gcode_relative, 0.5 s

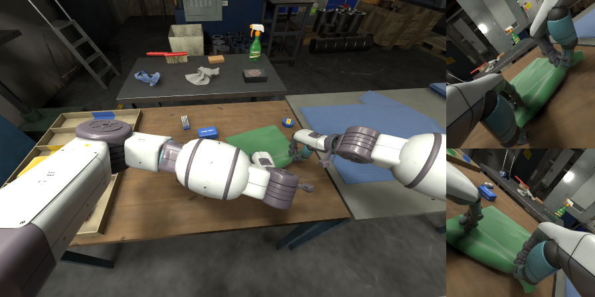R 603 -346 850, 14 2 -99, 93 33 14, 1, tips 22 43 154, 30 63 155, 6 64 154. L 538 -178 828, 19 3 -98, -98 1 -19, 52, tips 21 -22 153, 30 -94 155, 5 -94 155. Base. Head -6 50. Camera 206 -8 1405, 63 -6 -77, -10 -100 0

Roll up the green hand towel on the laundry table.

T1 G91 G1 X0.0 Y0.0 Z0.0 A0.0 B0.0 C0.0 S0.0
T2 G91 G1 X0.9 Y-0.3 Z-2.1 A-0.3 B2.2 C0.0 S49.1
T2 M100 (thumb) 0.0 -0.1 0.0
T2 M100 (index) 0.0 1.4 0.0
T2 M100 (middle) 0.0 0.9 0.0
